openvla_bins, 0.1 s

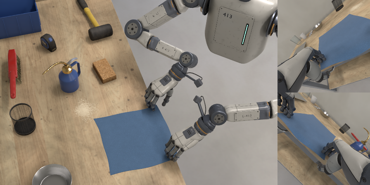R 79 51 1808, -17 71 68, -84 26 -48, 39, tips 15 20 125, 21 74 126, 4 74 125, -12 74 122, -28 76 109. L 138 216 1672, -18 68 71, 91 -17 39, 39, tips 15 -21 124, 21 -75 126, 3 -75 125, -12 -74 122, -28 -76 109. Camera 1436, 1 -64 -77

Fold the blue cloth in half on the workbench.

129 129 129 121 119 136 99 128 128 128 128 128 128 128 128 128 128 128 128 128 128 128 130 129 129 122 118 137 98 128 128 128 128 129 128 128 128 128 128 128 128 128 128 128
